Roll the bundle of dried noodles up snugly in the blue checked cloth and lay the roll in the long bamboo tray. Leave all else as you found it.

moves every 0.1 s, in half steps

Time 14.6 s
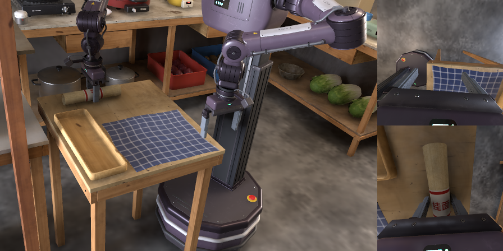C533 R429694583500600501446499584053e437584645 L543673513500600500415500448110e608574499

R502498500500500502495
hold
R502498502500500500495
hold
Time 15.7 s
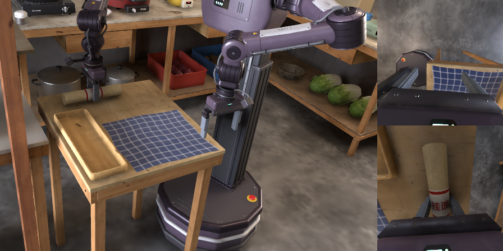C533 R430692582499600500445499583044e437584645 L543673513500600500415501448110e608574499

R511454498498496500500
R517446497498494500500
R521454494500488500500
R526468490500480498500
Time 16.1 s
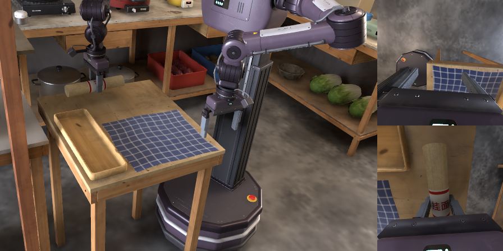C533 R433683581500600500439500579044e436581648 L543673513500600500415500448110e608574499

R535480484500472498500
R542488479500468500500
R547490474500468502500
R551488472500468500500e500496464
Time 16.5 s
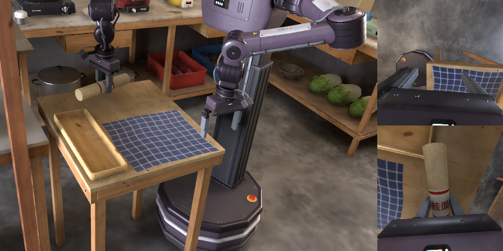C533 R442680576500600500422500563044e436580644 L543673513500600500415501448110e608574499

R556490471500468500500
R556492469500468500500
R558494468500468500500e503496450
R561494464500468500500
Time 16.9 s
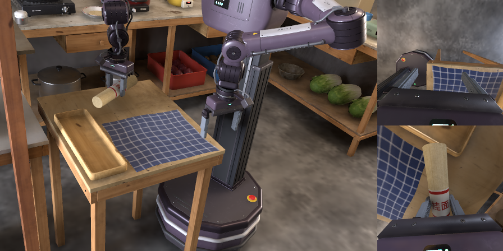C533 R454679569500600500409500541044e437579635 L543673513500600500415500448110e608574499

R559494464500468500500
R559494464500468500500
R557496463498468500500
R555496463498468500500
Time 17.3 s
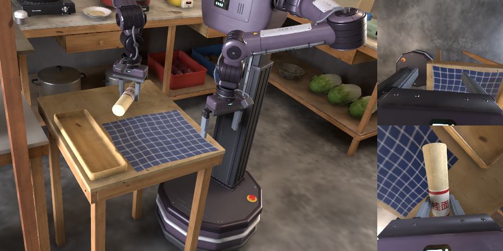C533 R467679561500600499402500518044e439580624 L543673513500600500415500448110e609574499

R555498463500468500500
R556500461500468500500
R558500459498468500500e527498438
R558502459498468500500
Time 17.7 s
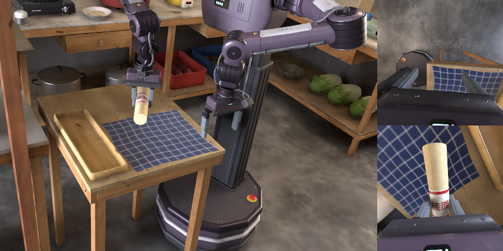C533 R479679551500600499400500493044e443580611 L543673513500600501415500448110e608574499

R558504459500468502500
R557506461500468500500
R554506461498468500500
R549508462498468500500
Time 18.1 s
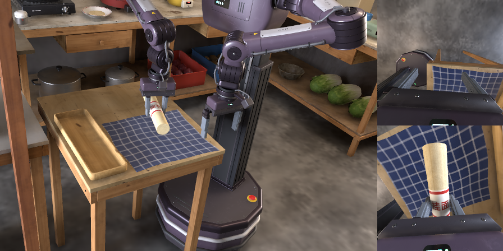C533 R491682542500600499405500468044e451582599 L543673512500600501415500448110e608573499

R546508467500468500500
R542512471500468500500
R532520477500476500500e534506465
R521526483498486500500
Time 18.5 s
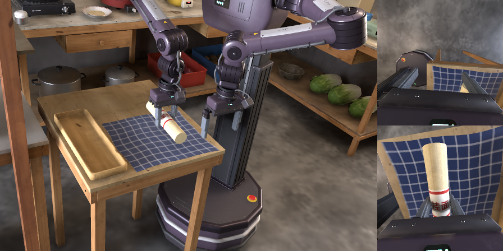C533 R500686536500600500414500450044e459583590 L543673512500600501415500448110e608573499

R514526490498494500500
R507522495500496500500
R502510498
R502502502
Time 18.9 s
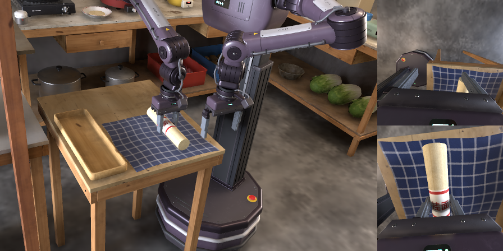C533 R501690534500600500415500447044e463586587 L543673512500600501415500448110e608573499

hold
hold
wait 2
R497496504
hold
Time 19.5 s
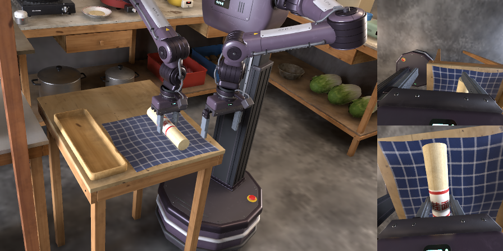C533 R501690534500600500415500447044e462586587 L543673512500600501415500448110e608573499

R497496504
hold
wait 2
R500498502
R502502502
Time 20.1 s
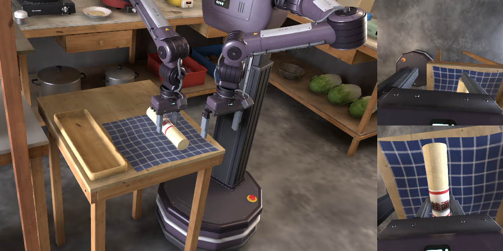C533 R501690534500600500415500447044e462586588 L543673512500600501415500448110e608573499

R501506504
R499506504
R500502502
R502500502
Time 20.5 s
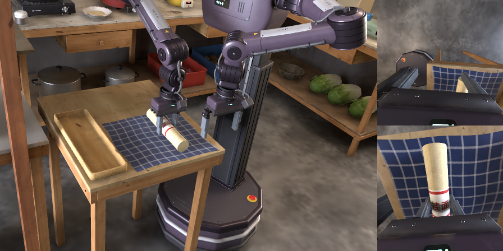C533 R501692535500600500415500447044e463587587 L543673512500600501415500448110e608573499

R502500502
R500502502
hold
R500500502
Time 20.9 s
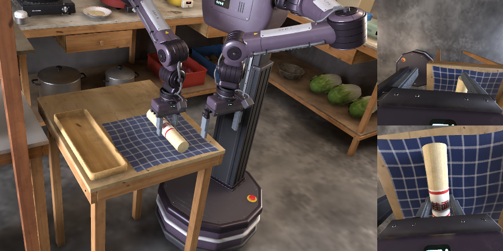C533 R501693534500600500415500447044e463588587 L543673512500600501415500448110e608573499

R500500502
hold
R501500504
hold
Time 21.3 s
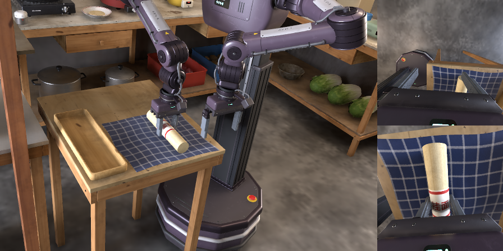C533 R501693535500600500415500447044e463588587 L543673512500600501415500448110e608573499

hold
R500498502
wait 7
R500496502500500500518
R500498502
hold
hold
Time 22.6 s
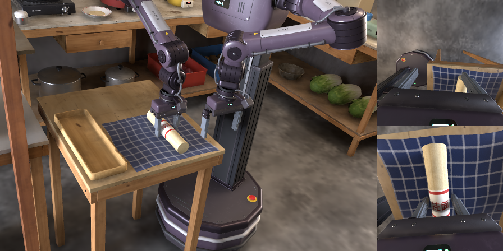C533 R501693534500600500415500447062e463588587 L543673512500600501415500448110e608573499

hold
hold
R499490504 L499500504500500500460
R499478506 L497504508500500500460
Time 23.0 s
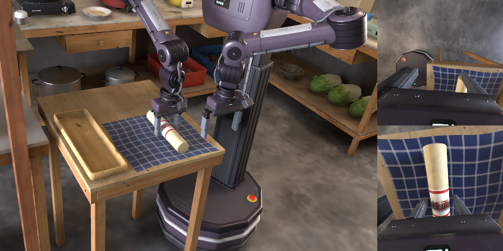C533 R501692535500600500415500447062e463588587 L543673513500600501415500448110e608573499

R497466506 L494506509500500500460
R497458508 L494508511
R496458511500500502500 L491512515498500500460
R497462516 L491514517498500500460
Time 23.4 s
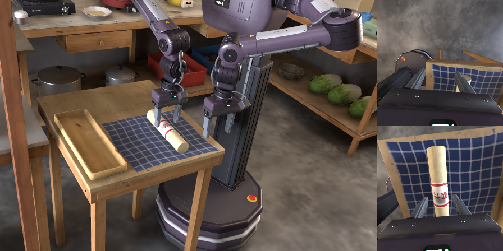C533 R500684536500600500415499447062e460583589 L541676515500600500415500448067e606575499

R498472524 L491514517500500500466
R500484535 L491516515
R506490546 L489516516
R514492557 L489516516
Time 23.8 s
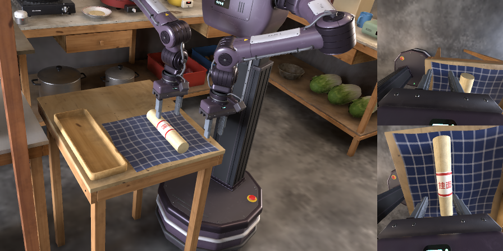C533 R501680544499600500415499447062e456581593 L539680518500600501415501448040e602577498

R518496562e480496523 L491514517
R516498560 L491516517
R515504553 L491516517
R513512551 L491516515
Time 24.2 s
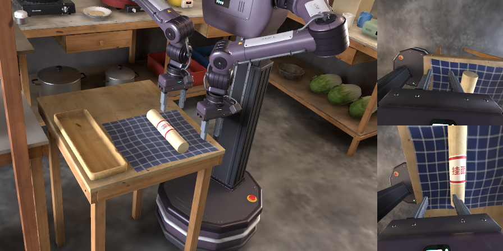C533 R505681556499600499415499447062e452582597 L537683521500600500414500448040e598579499

R512518549 L489514514
R510524546 L491514515
R509524540 L491512515
R508522534 L494510511
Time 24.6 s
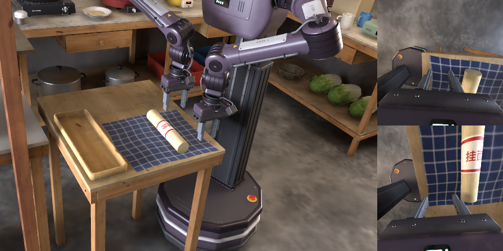C533 R507686565500600500415499447062e451585600 L535687524500600500415501448040e595582499

R508518526 L496508510
R507512517 L497506508
R505506509
R501502504
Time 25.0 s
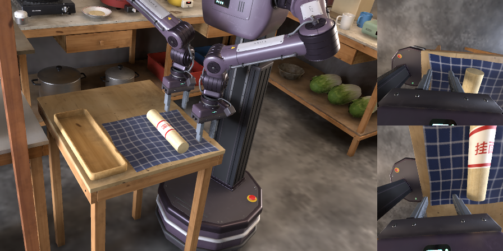C533 R508688568500600500415500447062e450588601 L534688525500600500415501448040e593583499

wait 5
L500498502
hold
hold
R500504502500502500495 L500506502
R500510500 L502512502
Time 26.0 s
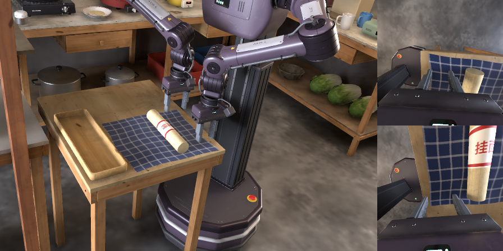C533 R507689568500600500415500448062e450588601 L534689525500600500415500448040e593583499

R502516500 L504518503
R502518500e503504496 L504520503498500502500
R502516500498500498495 L502518502
R500512500 L502514502
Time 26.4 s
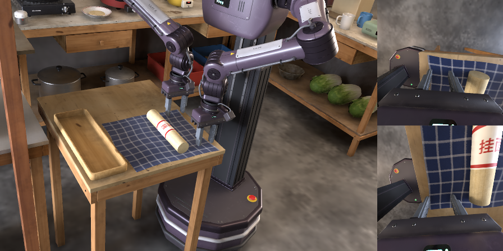C533 R508693568500600500415500448052e451589601 L534693525500600499415499448040e593585500

R500508502500500500495
hold
R502498502500500500495 L500498502
hold
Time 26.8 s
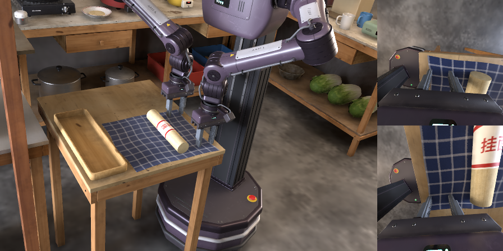C533 R508694568500600500415500448042e451590601 L534694525500600499415499448040e592586500

L500500502
R500502502 L500502502
R500504502 L502504502
R502504502 L502504502
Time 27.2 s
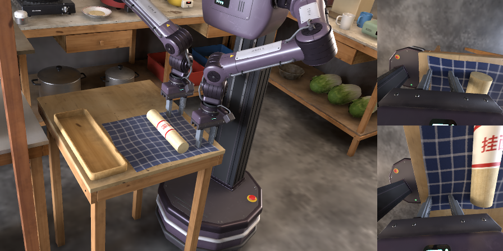C533 R508694568500600500415500448042e451590601 L534694525500600499415499448040e592586500

R502504502500500500503 L500504502
R500504502 L500504502
R500504502
hold
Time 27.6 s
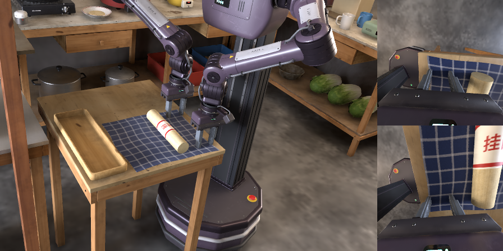C533 R508695568500600500415500448045e451591601 L534695525500600499415499448040e592587500

R500500500500500500495
hold
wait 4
R502500502 L500504500
R502502502
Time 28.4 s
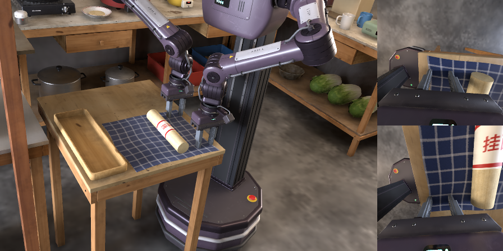C533 R508695568500600500414500448040e451591601 L534695525500600500415500448041e592587500

hold
R500504502
hold
L502502502
hold
L500504500
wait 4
L502504502500500500500
hold
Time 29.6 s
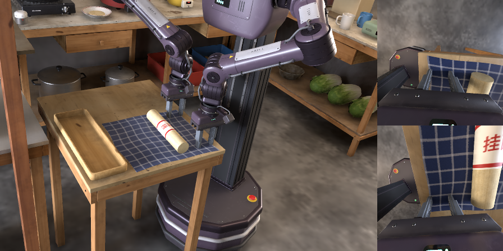C533 R508695568500600500415500448040e451591601 L534695525500600500414500448040e592587500

L502502502500500500500
hold
hold
L502504502
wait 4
R502504502500500500497 L502504502500498500497
hold
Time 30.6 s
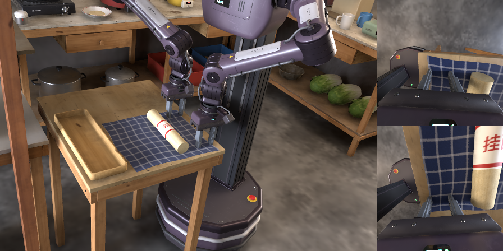C533 R508695568500600500415500448040e452591601 L534695525500600500415500448041e592587500

L502504502500500500500
hold
R500504502500500500497 L502504500500500500497
hold
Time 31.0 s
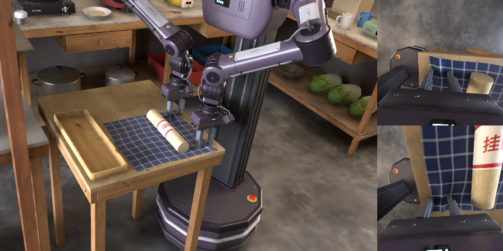C533 R508695568500600500415500448035e452591601 L534695525500600500415500448035e592587500

R500504502500500500497 L502504500500500500497
hold
R499504504500500500497 L502504502500500500497
hold
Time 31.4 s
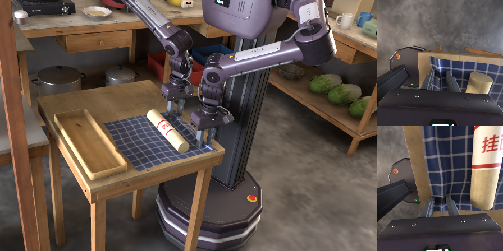C533 R508695568500600500415500448029e451591601 L534695525500600500415500448030e592587500

R500504502500500500497 L502504502500500500497
hold
R500504502500500500497 L502504500500500500497
hold
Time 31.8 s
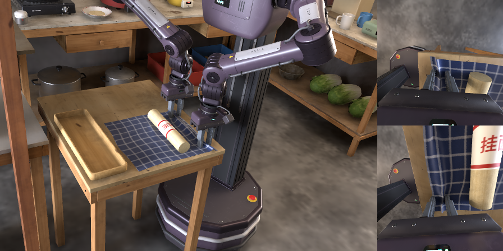C533 R508695568501600500415500448024e451591601 L534695525500600501414501448025e592587500

R501504504500500500497 L502504500500500500497
hold
R500504502500500500497 L502504500500498500497
hold
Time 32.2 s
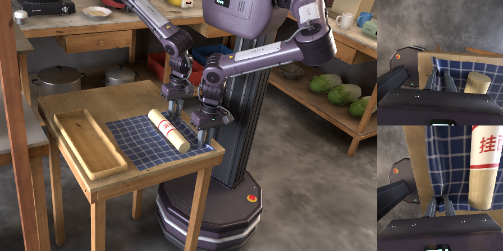C533 R508695568501600500415500448018e451591601 L534695525500600501415501448019e592587500

R500504502500502500497 L504504503498500500497
hold
R499504504500500500497 L502504502500500500497
hold
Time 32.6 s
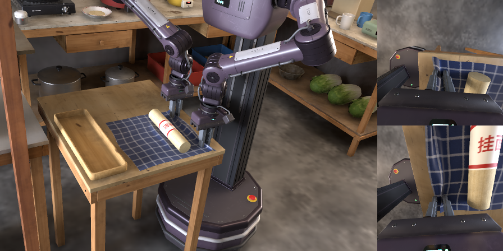C533 R508695568501600500415500448014e451591601 L534695525500600500415500448014e592587500

R499506504500500500497 L502504500500500500497
hold
R501504504500500500497 L502504500500500500497
hold
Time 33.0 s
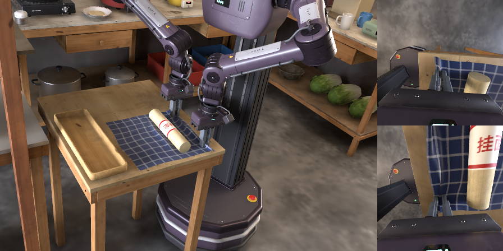C533 R508695568501600499415500448009e451591601 L534695525500600500415501448007e592587500

R502504502500500500497 L502504500500500500497
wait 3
R501506504
hold
R501504504
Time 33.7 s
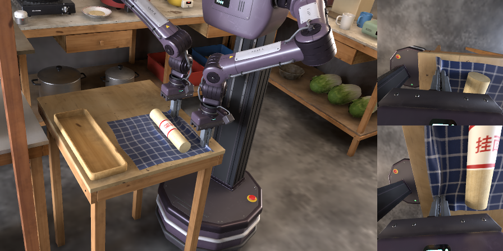C533 R508695568501600499415500448003e451591601 L534695525500600501414501448002e592587500

hold
R501504504500500500497
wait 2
R502506502502500500507
hold
R501504504500500500500
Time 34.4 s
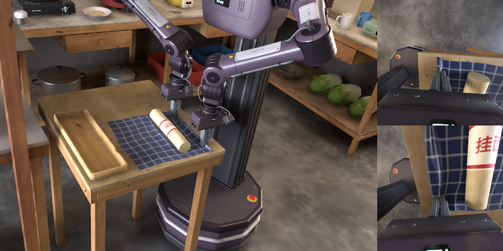C533 R507695568500600500415500448002e451591601 L534695525500600501414500448002e592587500

hold
hold
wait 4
R501500504500500500504 L500498500498498500497
R499494504 L500494500
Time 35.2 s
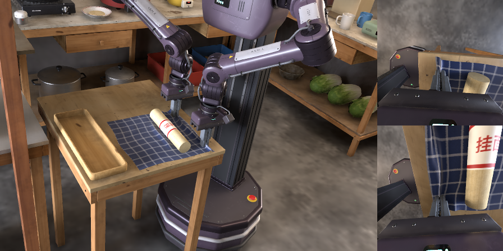C533 R508695568500600499415500448002e451591601 L534695525500600500415500447002e592587500

R498488502502500500500 L496488499
R498484500 L494484497500500500504
R496482497 L494482497
R492480497500498498500 L492480497500500498500
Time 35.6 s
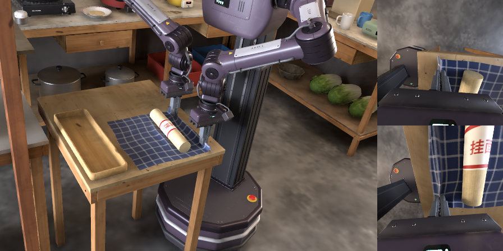C533 R507692567501600500415500448002e451589601 L533691524501600500415501448002e592585500

R490480498503498496500 L490478496501500496500
R490480496503500496500 L489478494501500496500
R489480494503500496500 L489480496503500496500
R489482494503500496500 L490482496503500496500
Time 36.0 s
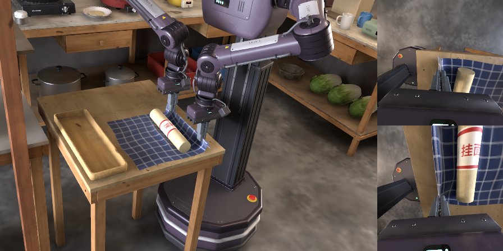C533 R504687566503600502415504447002e449587603 L530687522503600502415504448002e590583500

R489484494503500494500 L489484494503500494500
R487484494503500494500 L487484492503500492500
R485484493503500492500 L485484493503500492500
R485486493506500491500 L487486494505500493500
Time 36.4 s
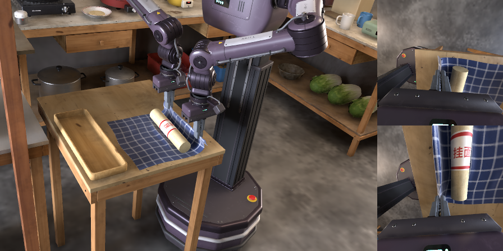C533 R501684564509600505415510448002e447584606 L527684520508600505415510448002e585582500

R485488493506500491500 L485488493506500491500
R485490493506500491500 L485490491506500491500e458486509
R485494491506502491500 L485492491506500491500
R485496491506500491500 L485494491506500491500e458488511
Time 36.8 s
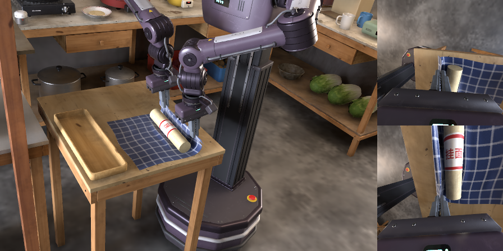C533 R498682562516598509416518449002e446583608 L524682518515598509416518448002e578579502

R483496493506500491500 L485498493506500489500
R481496493506500491500 L483496491504500489500e452492520
R483496491506500489500 L483496491506500491500
R485500491506500489500 L485498491506500491500e452494520
